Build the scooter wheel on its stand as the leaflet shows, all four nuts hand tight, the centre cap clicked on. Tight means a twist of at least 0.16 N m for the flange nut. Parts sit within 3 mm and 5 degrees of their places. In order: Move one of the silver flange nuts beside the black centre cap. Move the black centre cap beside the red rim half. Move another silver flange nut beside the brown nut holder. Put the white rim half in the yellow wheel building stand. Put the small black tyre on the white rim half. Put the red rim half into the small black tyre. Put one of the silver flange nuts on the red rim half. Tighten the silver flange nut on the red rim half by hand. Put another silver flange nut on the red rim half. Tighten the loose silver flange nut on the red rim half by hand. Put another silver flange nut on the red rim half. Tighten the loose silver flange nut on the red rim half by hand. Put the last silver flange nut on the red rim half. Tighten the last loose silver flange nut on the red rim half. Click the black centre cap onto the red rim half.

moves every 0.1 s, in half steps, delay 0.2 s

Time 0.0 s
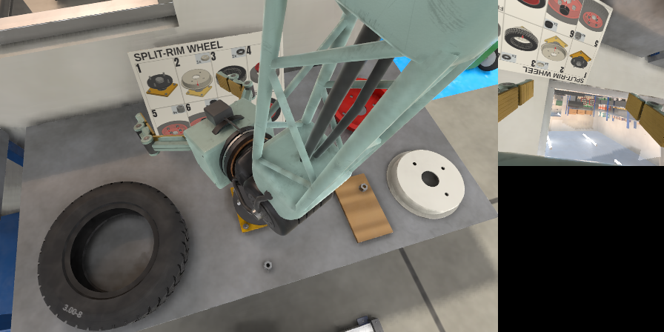C565 R469614344446538575418498442176e517465262

hold
R502500501
R504500501
R504500501 B500500501
R504500501 B500500502
R504500501500502500500 B500500503
R508500502 B500500503
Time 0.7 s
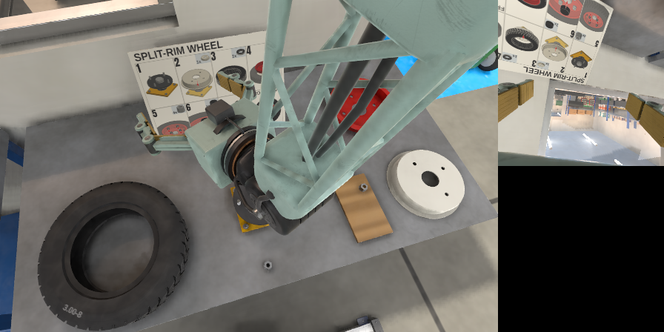C565 R469614344446538575419498442176e517465263

R510500503500502500500 B500500503
R512500503 B500500503
R512500503500502500500 B501500504
R513500504 B501500505
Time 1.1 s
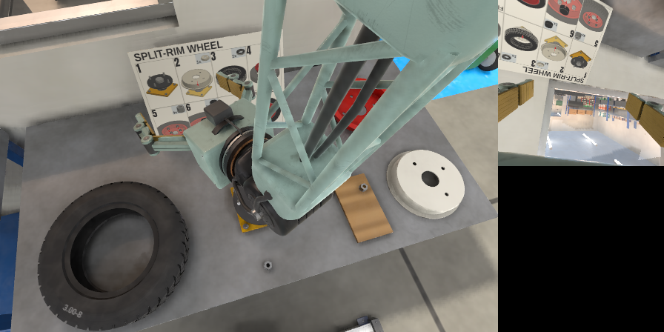C565 R469614344446538575418498442176e517465263

R515500504500502500500 B501500506
R517500505500502500500 B500500506
R517500507500504500500 B500500507
R517500507 B500500507
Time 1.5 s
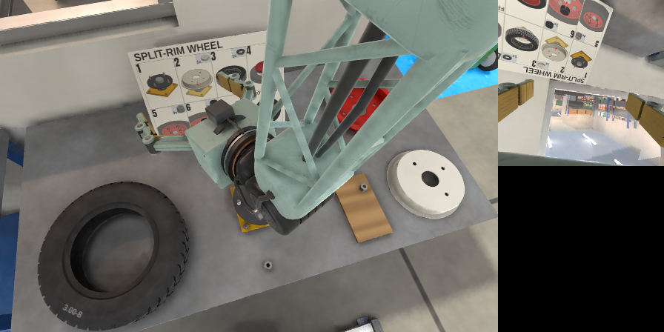C565 R469614344446538575419498442176e517465263

R519500505500504500500 B501500507
R524500505500504500500 B501500508
R525500507500504500500 B501500509
R524500509500504500500 B500500509
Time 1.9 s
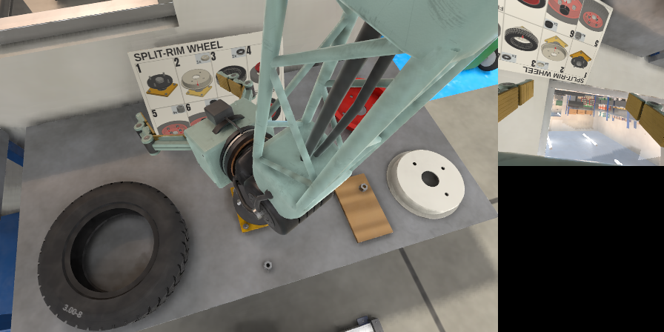C565 R469614344446538575418498442176e517465263

R523500507500504500500 B500500509
R525500507500504500500 B501500510
R529500508500504500500 B501500511
R533500509500504500500 B501500511
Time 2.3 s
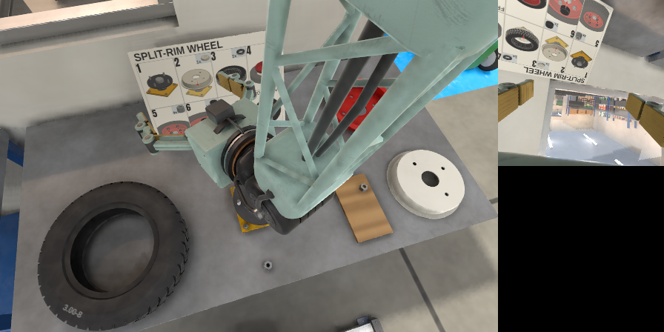C565 R469614344446538575418498442176e517465263

R531500509500506500500 B501500511
R531500509500506500500 B501500512
R533500509501506498500 B501500513
R537500510501506498500 B501500513
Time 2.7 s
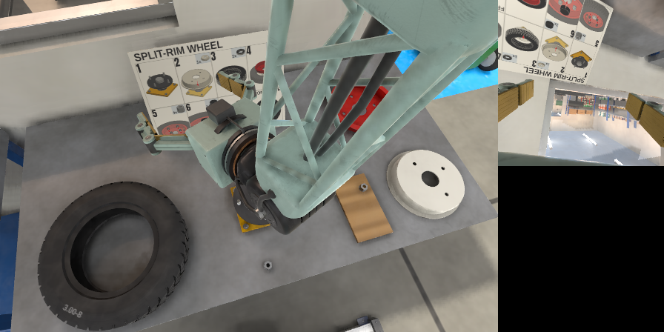C565 R469614344446538575418498442176e517464264

R537500510500506500500 B501499513
R537500510500506500500 B501499514
R537500510500506500500 B501500515
R538502513500506500500 B501500515
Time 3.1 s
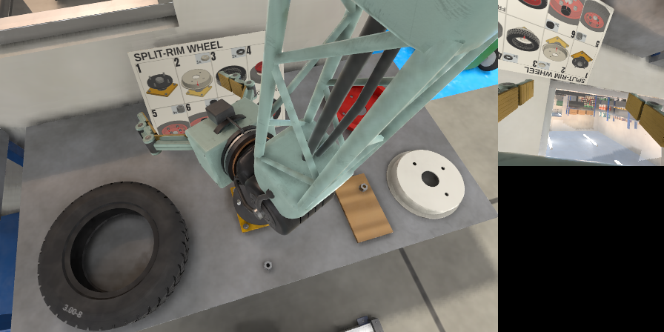C565 R470614344446538575418498442176e517464263

R540500511500506500500 B501500515
R543498510500506500500 B501500516
R542502512500508500500 B501500516
R542500512500508500500 B501500516
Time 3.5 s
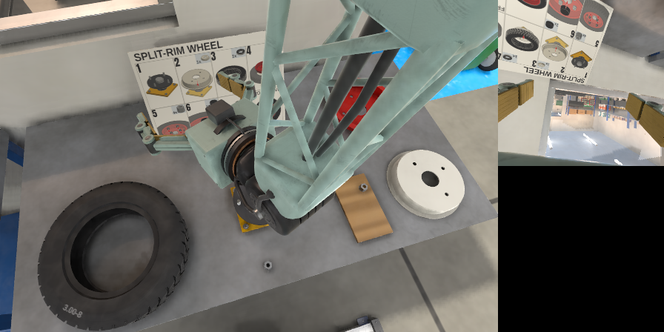C565 R470613344446538575418498442176e517464264

R546500515500508500500 B502499517
R548500514500508500500 B502499518
R548500514500508500500 B502500518
R546502515501508498500 B501500518
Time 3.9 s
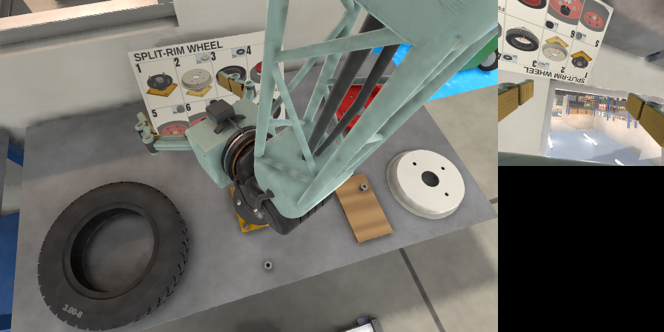C565 R469614344446538575418498442176e517464264

R548500514501508498500 B501499518
R551498512500508500500 B502500519
R552500515500508500500 B502500520
R551502517500508500500 B502499520
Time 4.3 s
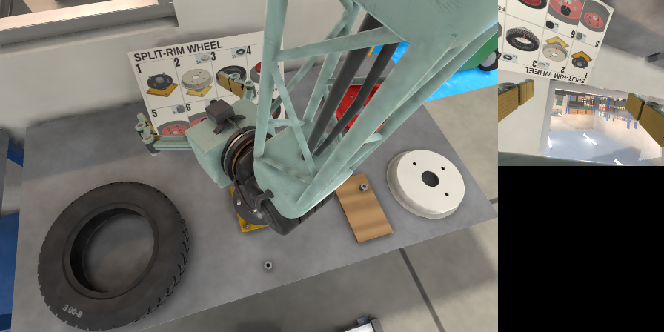C565 R470613344446538575418499442176e517464265

R552498513500508500500 B501499520
R553502517500510500500 B502499520
R554500515500510500500 B502500520
R555500518500510500500 B502500521
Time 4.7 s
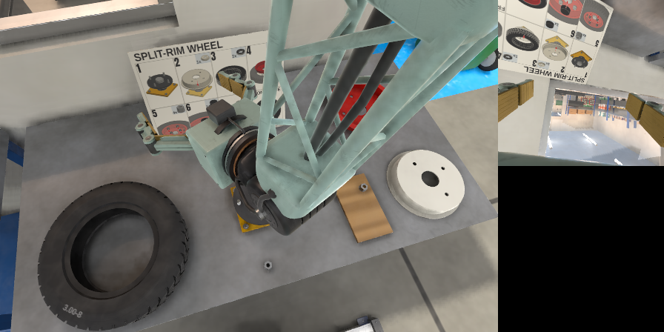C565 R470613344446538575418498442176e518464265

R555500518500508500500 B502499521
R555500518500508500500 B502499522
R560500517500510500500 B502499522
R557502518501510498500 B502499522
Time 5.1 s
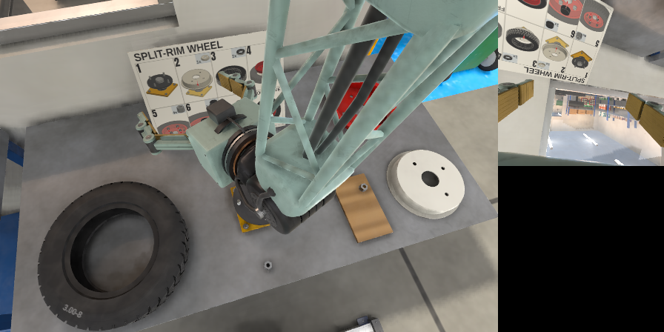C565 R470614345446538575418498442176e518464266

R558498516501510498500 B502499522
R559500519500510500500 B502499523
R560500517500510500500 B502499523
R559502519500510500500 B502499523
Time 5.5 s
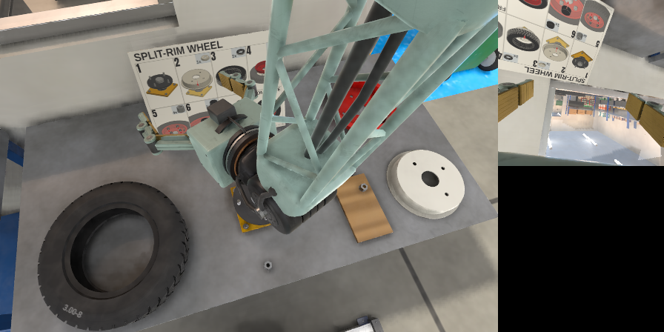C565 R470614345446538575418498442176e518464266

R561498519500510500500 B502499523
R563500520500512500500 B502498524
R563500518500512500500 B502499524
R561500519500510500500 B502499524
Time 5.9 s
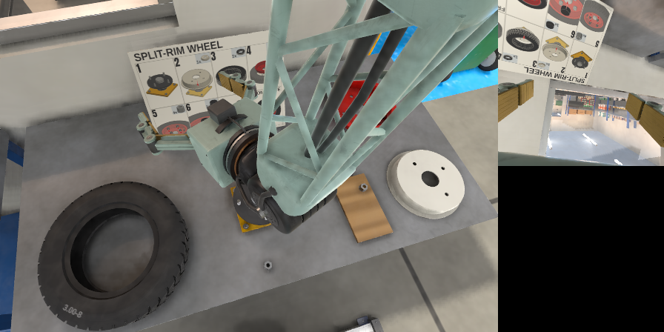C565 R470614345446538575419498442176e518464267

R560502521501510498500 B502498524
R563498518501510498500 B502498524
R563500520500512500500 B502499524
R565500521500512500500 B502499525
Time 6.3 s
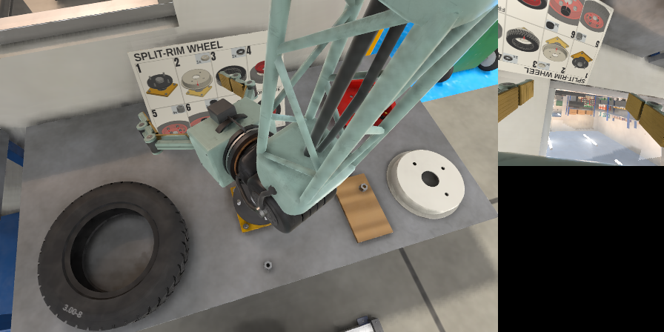C565 R470614345446538575418498442176e518464267

R563500520500510500500 B502498525
R565500521500510500500 B502498525
R565500521500512500500 B502498525
R565500521500512500500 B502498525
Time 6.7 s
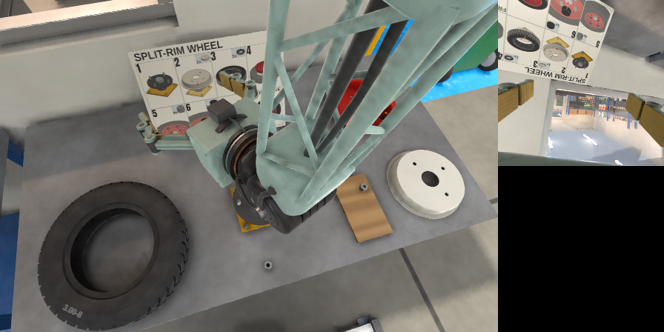C565 R470613345446538575418498442176e518464268

R565500521500512500500 B502498525
R564502522501510498500 B502498525
R565500521501510498500 B502498526
R567498521500512500500 B502498526
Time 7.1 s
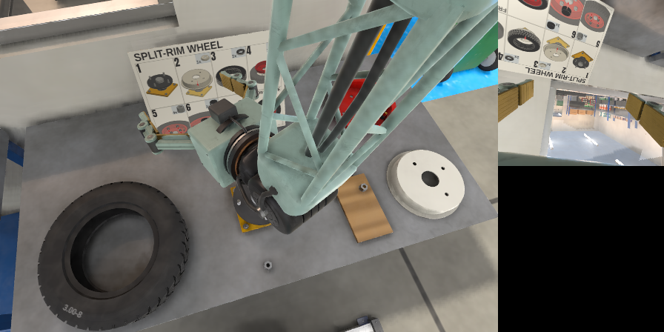C565 R470614345446538575418498443176e518464268

R567500521500512500500 B502498525
R567500521500512500500 B502498525
R567500521500512500500 B502498526
R564500522500512500500 B501498526
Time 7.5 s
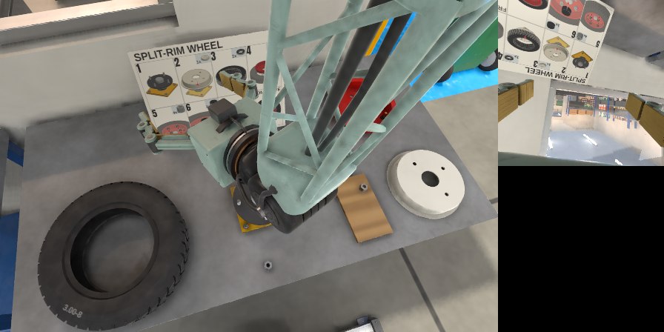C565 R470614345446538575418498442176e518464268

R564500522500512500500 B501498526
R566500523501512498500 B502498526
R566502523501510498500 B502498526
R565500521500510500500 B502498525
